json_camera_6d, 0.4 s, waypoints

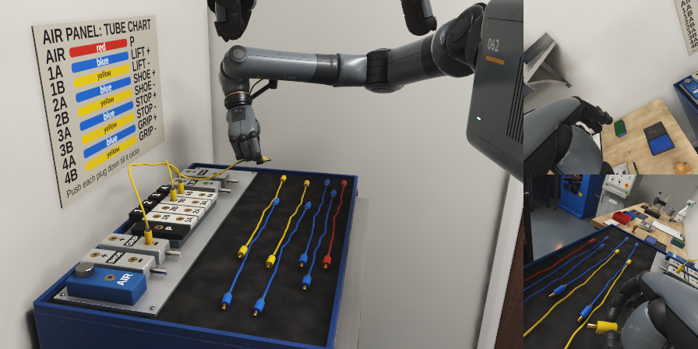R -8 -29 1120, 27 89 36, -10 40 -91, 0, tips 17 34 108, 25 57 109, 6 44 68, -13 41 60. L 41 -102 304, 0 94 35, 100 0 -1, 96, tips 17 13 122, 29 -106 123, 6 -107 125, -18 -107 121. Base. Camera 453, 0 -94 -35
{"right": {"position": [-0.008, -0.029, 1.120], "rotation": [0.957, -0.213, -0.198, -0.100, 0.400, -0.911], "gripper": 0.000, "thumb": [0.017, 0.034, 0.108], "index": [0.025, 0.057, 0.109], "middle": [0.006, 0.044, 0.068], "ring": [-0.013, 0.041, 0.060]}, "left": {"position": [0.041, -0.102, 0.304], "rotation": [0.011, -0.353, 0.936, 1.000, 0.002, -0.010], "gripper": 0.096, "thumb": [0.017, 0.013, 0.122], "index": [0.029, -0.106, 0.123], "middle": [0.006, -0.107, 0.125], "ring": [-0.018, -0.107, 0.121]}, "base": [0.000, 0.000, 0.000]}

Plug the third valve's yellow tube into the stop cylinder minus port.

{"right": {"position": [-0.038, -0.065, 1.123], "rotation": [0.921, 0.169, -0.350, -0.386, 0.285, -0.877], "gripper": 0.001, "thumb": [0.018, 0.038, 0.106], "index": [0.025, 0.052, 0.107], "middle": [0.006, 0.044, 0.065], "ring": [-0.013, 0.042, 0.058]}, "left": {"position": [0.042, -0.102, 0.304], "rotation": [0.010, -0.353, 0.936, 1.000, 0.003, -0.010], "gripper": 0.096, "thumb": [0.017, 0.013, 0.122], "index": [0.029, -0.106, 0.123], "middle": [0.006, -0.107, 0.125], "ring": [-0.018, -0.107, 0.121]}, "base": [0.000, 0.000, 0.000]}
